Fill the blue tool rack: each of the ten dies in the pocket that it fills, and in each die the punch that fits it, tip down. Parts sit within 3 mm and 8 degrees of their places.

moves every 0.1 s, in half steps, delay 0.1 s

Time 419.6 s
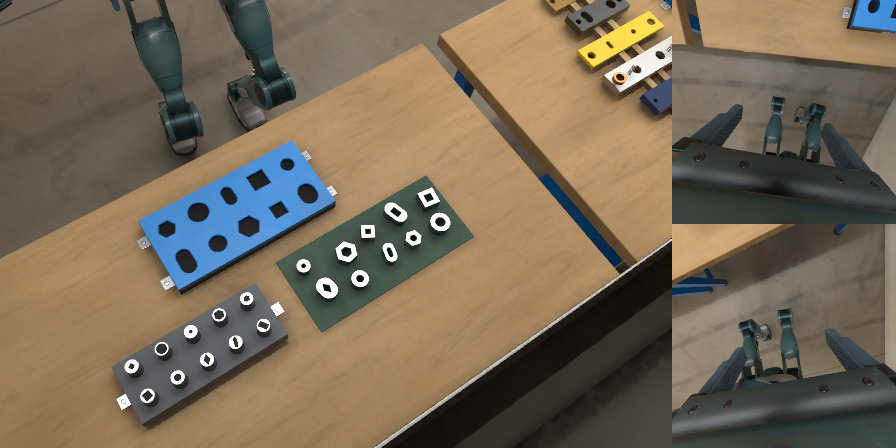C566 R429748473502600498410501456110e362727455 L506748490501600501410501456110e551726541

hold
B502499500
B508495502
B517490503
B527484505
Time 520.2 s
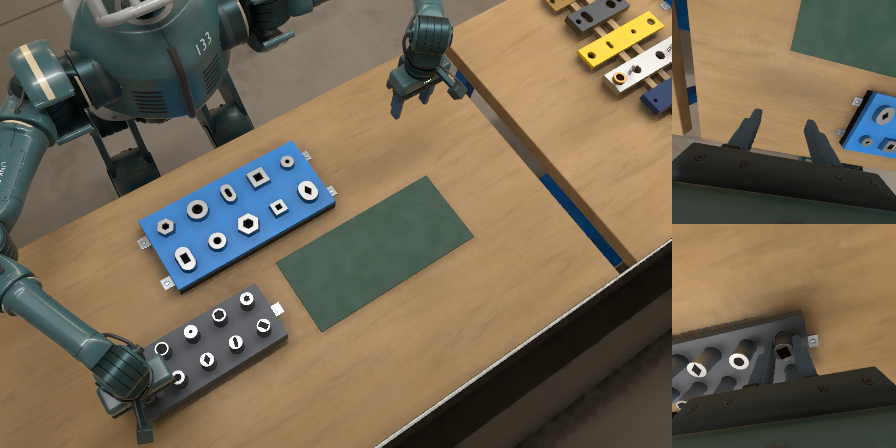C566 R440801296503600498417501445024e379747343 L554777435500600501416501445060e555748506

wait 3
R500492500
R500480500
R500456500
R499438502
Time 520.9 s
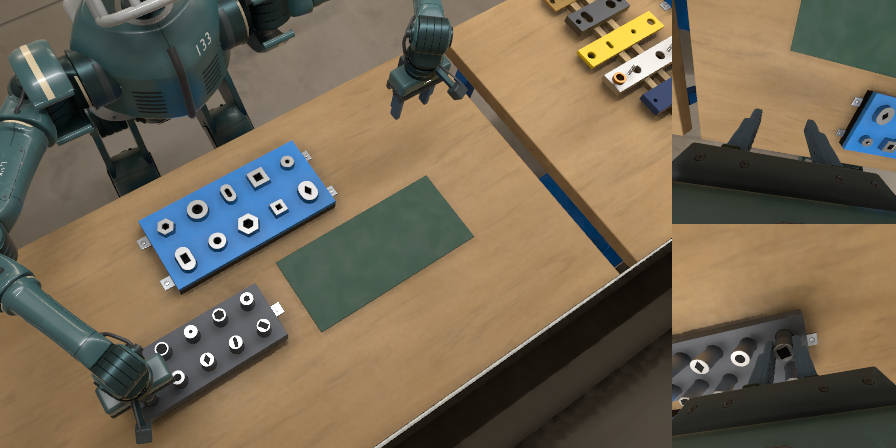C566 R440798296503600498417501445024e379746343 L554777435500600501416501445060e555748506

R504424509
R509424520
R519446545
R525476568
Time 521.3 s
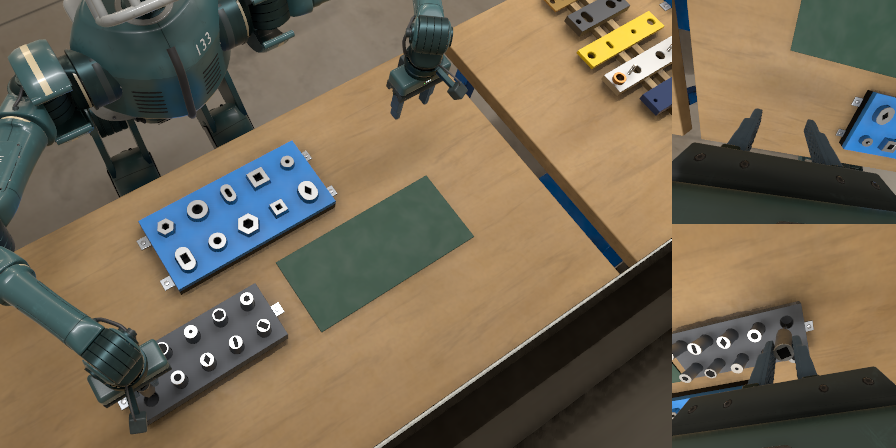C566 R441783299503600498417501445024e379740344 L554777435500600501416501445060e555748506

R529494580500502500500
R530498583502504501500
R532498584502506501500e495490504
R531498586501506498500
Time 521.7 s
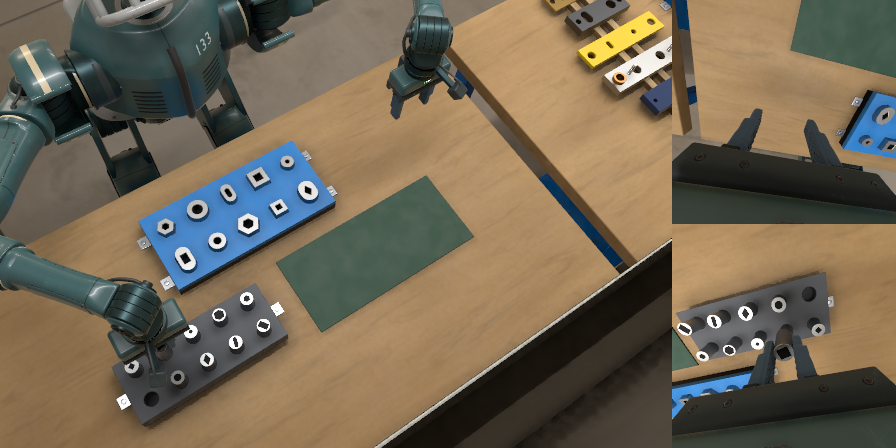C566 R447782316502600498416501446024e377739344 L554777435500600501416501445060e555748506

R531498586501506498500
R530498583502506501500
R531498581502506501500
R531498579500506500500
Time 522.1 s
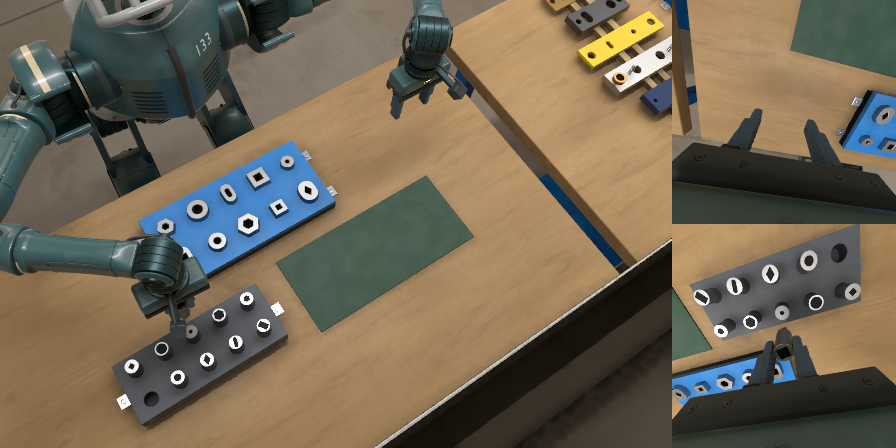C566 R453782333502600498413501450024e378737345 L554777435500600501416501445060e555748506

R531498581501506498500
R532498584e528484504
R530500583500504500500 Le498494503
R530500583500506500500
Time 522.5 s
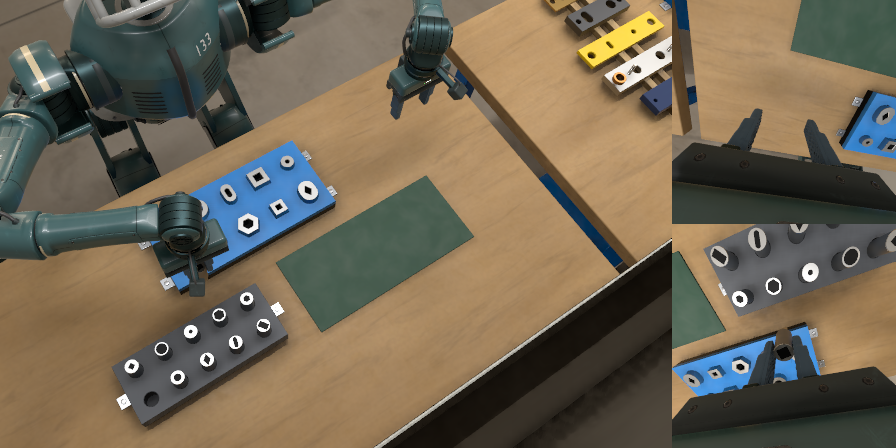C566 R460782351503600498412501453024e383735345 L554777435500600501416501445060e555748506

R533498583502506501500
R533500583502506501500
R532500584500506500500
R530500583501506498500
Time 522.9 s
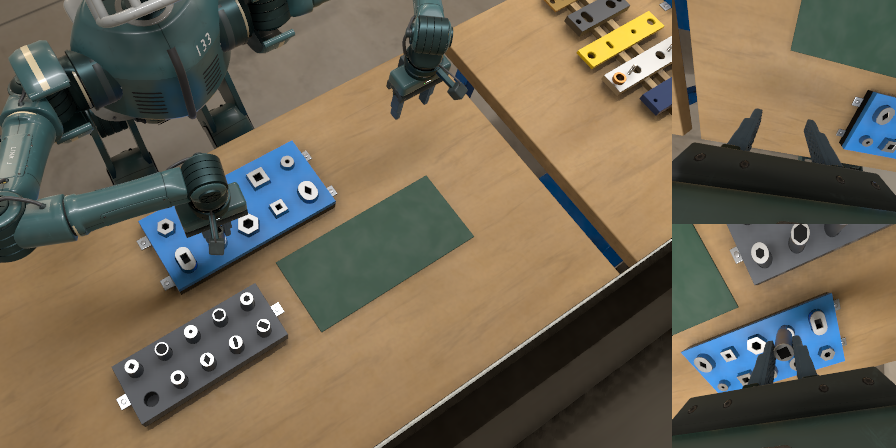C566 R467782368502600498409501457024e392731346 L554777435500600501416501445060e555747506

R530498583501504498500
R530498583500504500500e557478522
R530498583500506500500
R529498580500506500500
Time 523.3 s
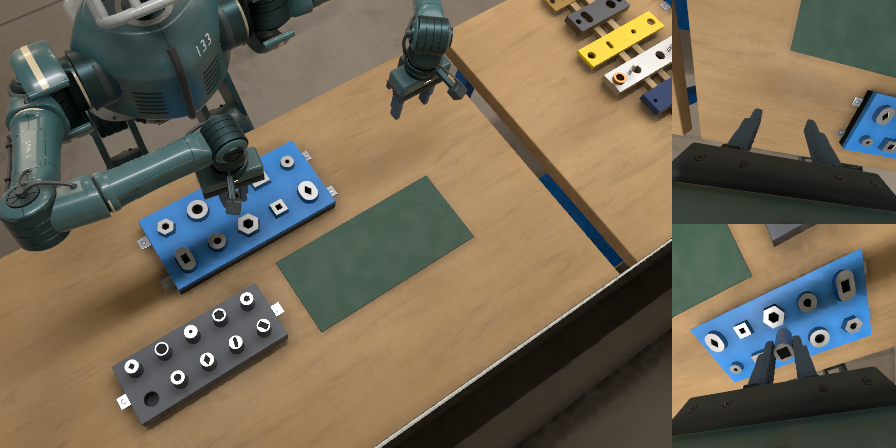C566 R473782386502600498408501461024e404728349 L554777435500600501416501445060e555747506

R531498581503504499500
R529502580
R525516566500502500500
R519528545
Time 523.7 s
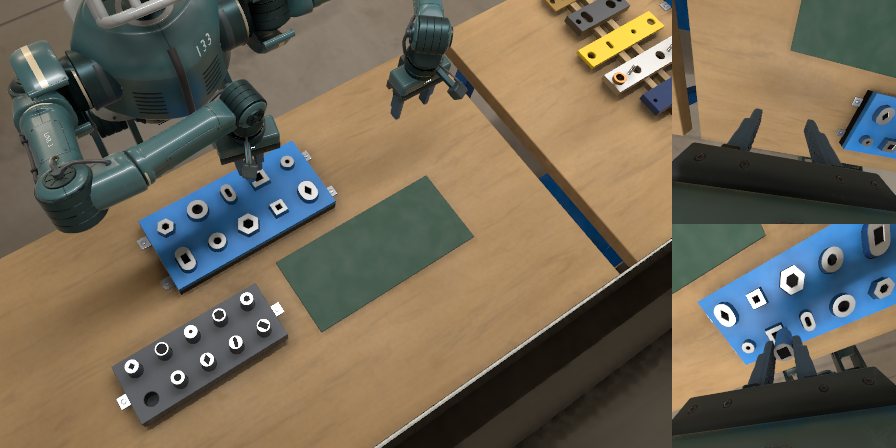C566 R479783403502600498407501463024e417725356 L554777435500600501416501445060e555747506

R509532523
R501524506
R498512499
hold
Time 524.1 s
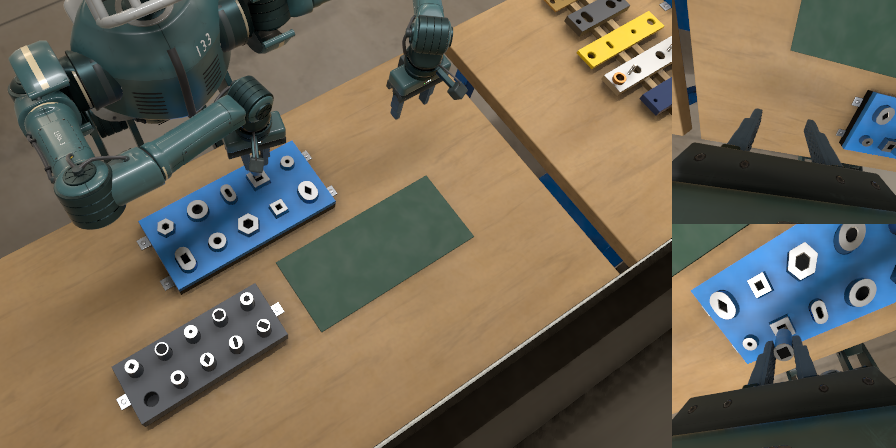C566 R481789407502600498407501464024e423727358 L554777435500600501416501445060e555747506

R500500500
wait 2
R502500501
R503502499
R503504499
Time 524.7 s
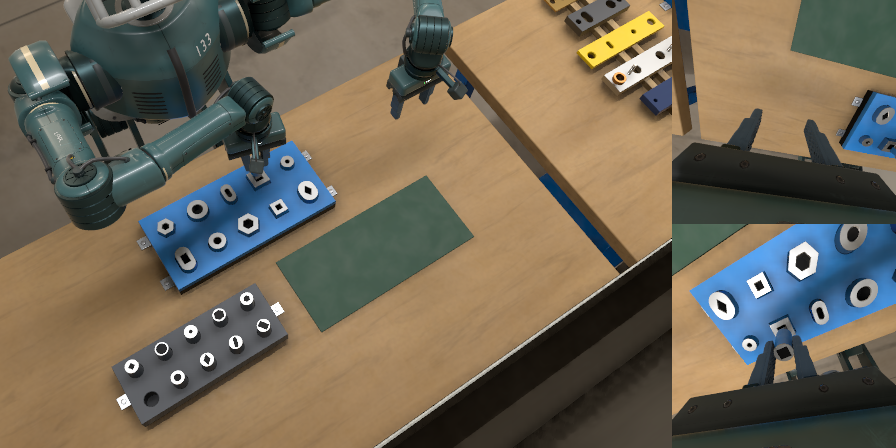C566 R481789407502600498407501464024e423727358 L554777435500600501416501445060e555747506

R502506501
R502506501
R500506500
R500506500
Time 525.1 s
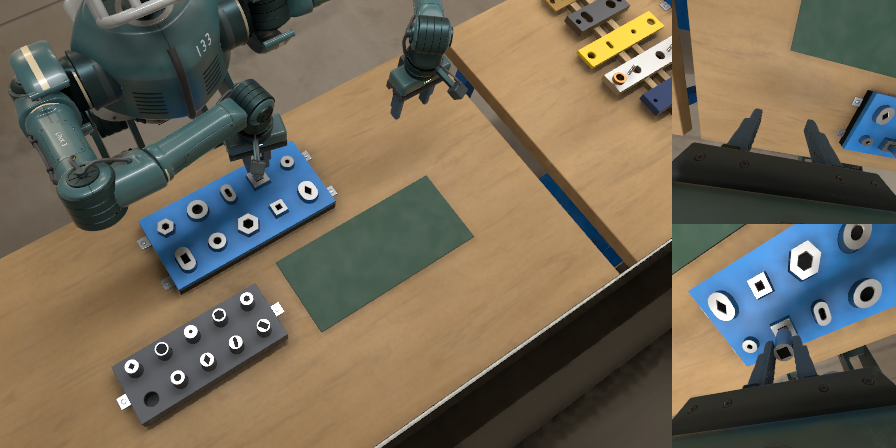C566 R482790407502600498407501464024e423728358 L554777435500600501416501445060e555747506

R500506500e500496500
R500506500
R500504500
R500506500
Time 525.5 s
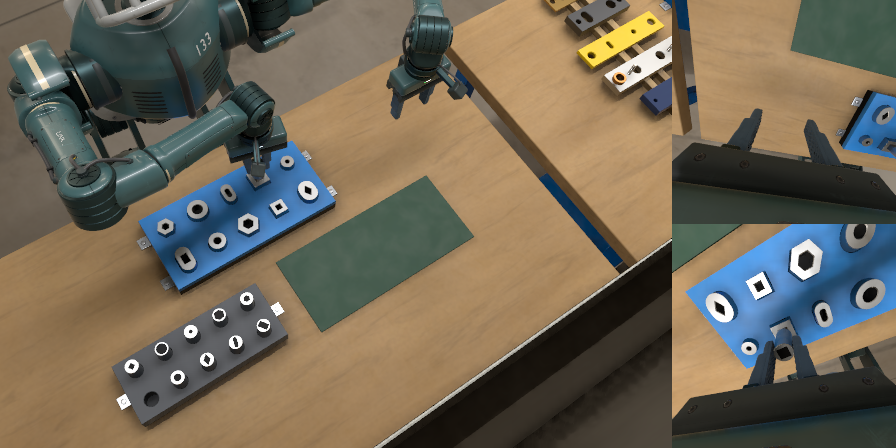C566 R482792407502600498407501464024e424728358 L554777435500600501416501445060e555747506

R500506500
R500508500
R500508500
R500508500
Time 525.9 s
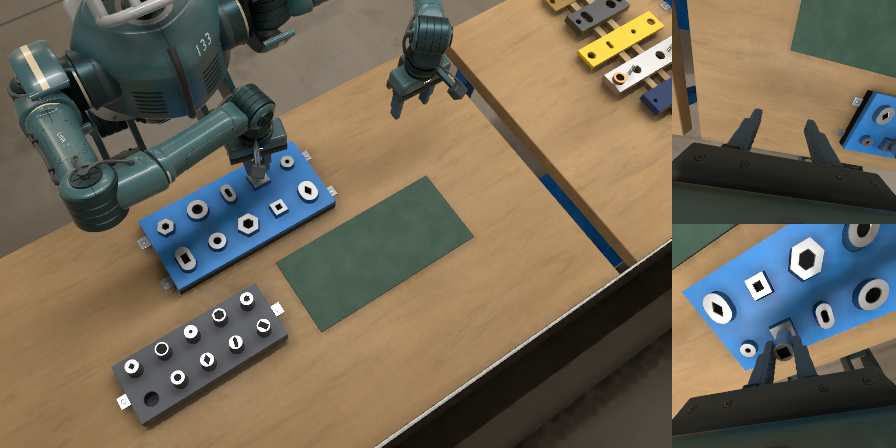C566 R482794407502600498407501464024e424729358 L554777435500600501416501445060e555747506

R500506500
R500504500
R500504500
hold
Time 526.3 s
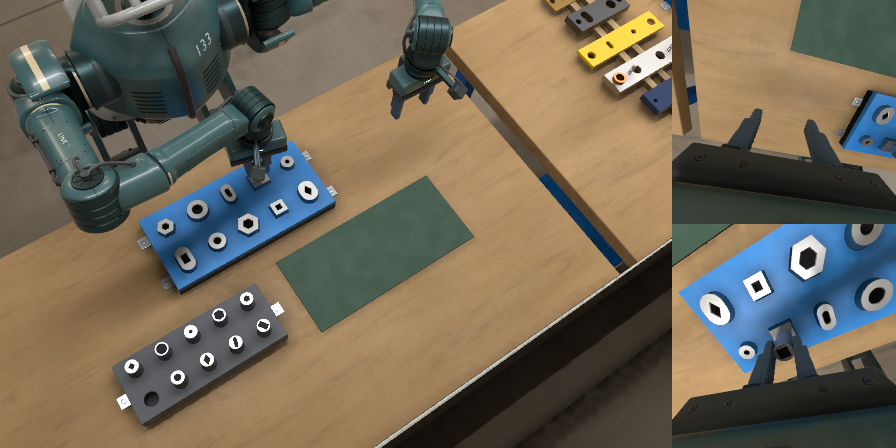C566 R482795407502600498407501464024e424729358 L554777435500600501416501445060e555747506

hold
R500498500
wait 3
R500500500500500500518
hold
hold
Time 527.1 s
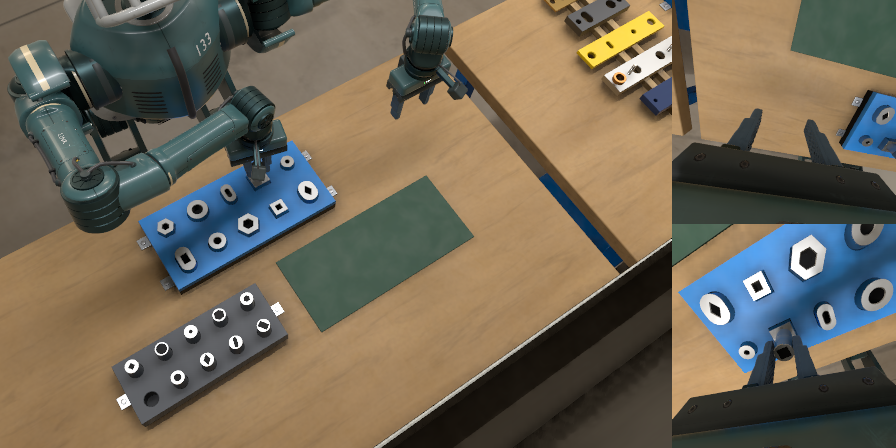C566 R482795407502600498407501464029e424729358 L554777435500600501416501445060e555747506

hold
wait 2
R500498500
R500492500
R498478499
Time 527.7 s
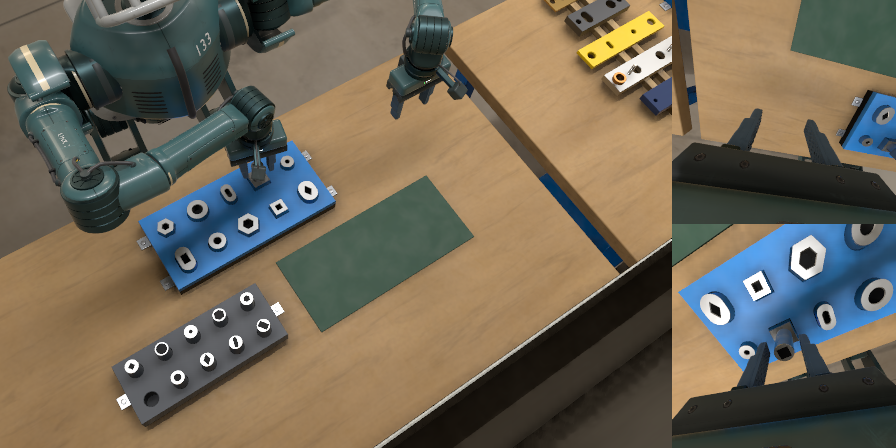C566 R482795407502600498407501464042e424729358 L554777435500600501416501445060e555747506

R498458496
R493452481
R485468453
R478488427500498500500 L500500500
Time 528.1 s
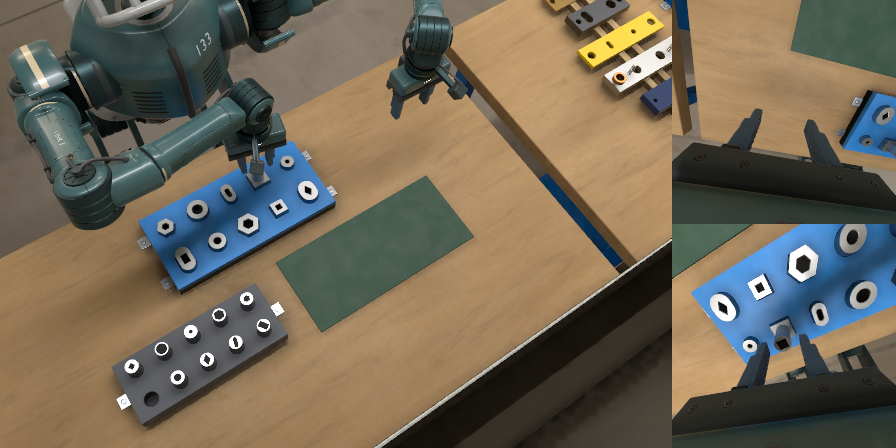C566 R481788405502600498407501464042e422726357 L554777435500600501416501445060e555747506

R474498417500496500500
R474500417500494500500
R475500420500492500500
R473502419500492500500
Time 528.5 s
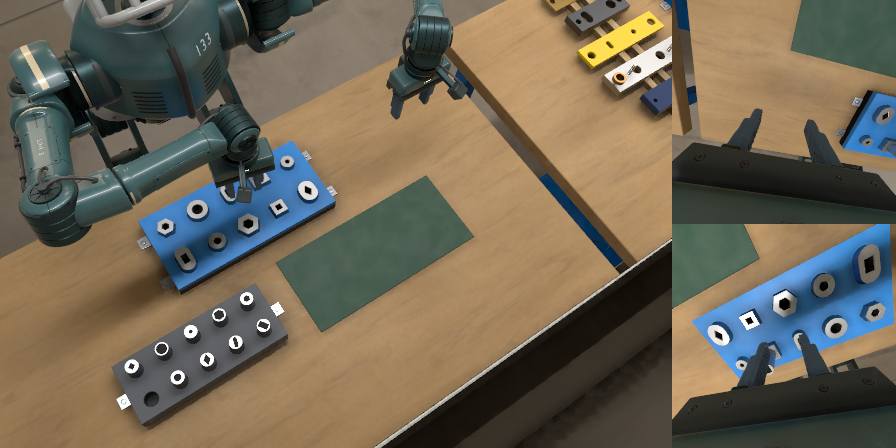C566 R476786389502600498408502461042e410729351 L554777435500600501416501445060e555747506

R472502418499494502500e444508483
R474500417499494502500
R475498420498492499500
R473500419498492499500
